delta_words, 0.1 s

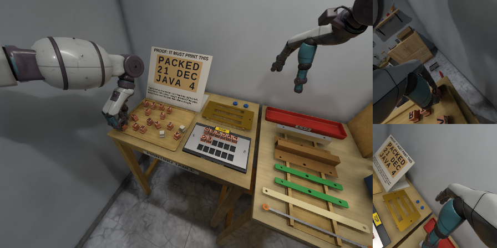R 343 239 460, 0 100 0, -5 0 100, 119, tips 21 -14 152, 30 130 154, 6 130 155. L -285 460 446, 0 100 0, 43 0 90, 3, tips 21 -42 152, 24 -77 154, 9 -54 83. Base. Head -3 46. Camera 496, 0 72 70, 100 0 0

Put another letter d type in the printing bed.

Rt500500500i500500500m500500500 L up 4 close 3t501489496i502512496m500500497 B500500500
